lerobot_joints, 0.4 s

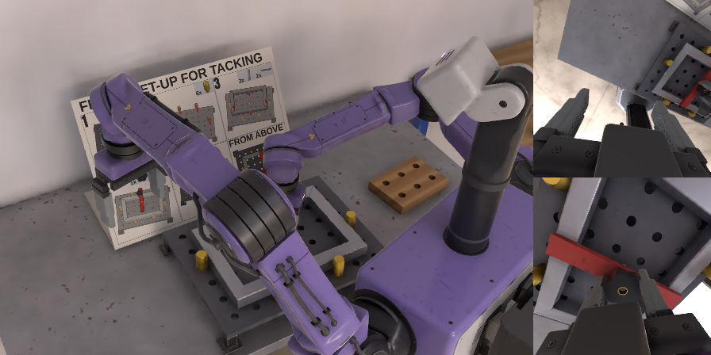R joints 97 28 74 99 67 92 -71, 479 -61 111, 0 0 -100, -92 -40 0, 47. L joints 161 18 13 86 7 -95 40, 519 274 376, 0 0 -100, 0 -100 0, 94. Torso joints 751. Base. Camera -240 762 1226, 51 -55 -66, -71 -70 3
{"right_j1.pos": 97.3, "right_j2.pos": 27.6, "right_j3.pos": 74.4, "right_j4.pos": 98.9, "right_j5.pos": 67.1, "right_j6.pos": 92.2, "right_j7.pos": -71.3, "right_grip.pos": 50, "left_j1.pos": 160.9, "left_j2.pos": 17.8, "left_j3.pos": 12.8, "left_j4.pos": 85.5, "left_j5.pos": 7.5, "left_j6.pos": -94.9, "left_j7.pos": 39.5, "left_grip.pos": 100, "t1.pos": 751.0, "forward.pos": 0.0, "left.pos": 0.0, "turn_left.pos": 0.0}

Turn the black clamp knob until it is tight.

{"right_j1.pos": 93.2, "right_j2.pos": 28.2, "right_j3.pos": 78.9, "right_j4.pos": 98.5, "right_j5.pos": 62.4, "right_j6.pos": 96.2, "right_j7.pos": -14.7, "right_grip.pos": 40, "left_j1.pos": 160.8, "left_j2.pos": 17.8, "left_j3.pos": 12.8, "left_j4.pos": 85.5, "left_j5.pos": 7.4, "left_j6.pos": -94.9, "left_j7.pos": 39.5, "left_grip.pos": 100, "t1.pos": 751.0, "forward.pos": 0.0, "left.pos": 0.0, "turn_left.pos": 0.0}
